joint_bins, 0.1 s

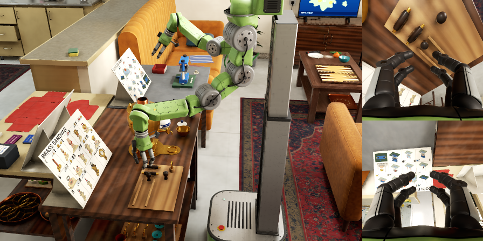R joints 30 -9 75 51 160 107 32, 608 -419 352, 52 -3 -85, 5 100 0, 30, tips 18 -23 147, 18 23 147, -18 23 147, -18 -23 146. L joints 25 -2 49 44 36 -109 -36, 508 388 115, 1 0 -100, -70 71 -1, 38, tips 19 27 146, 18 -26 147, -18 -26 146, -18 26 146. Torso joints 837. Base. Camera 106 1730 1111, 14 -86 -49, -99 -15 -2

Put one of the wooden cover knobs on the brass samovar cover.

128 128 128 128 128 128 128 60 128 128 128 128 128 128 128 128 128 128 128 128 128 127 128 128 128 128 128 76 128 128 128 128 128 128 128 128 128 128 128 128 128 128 128 128
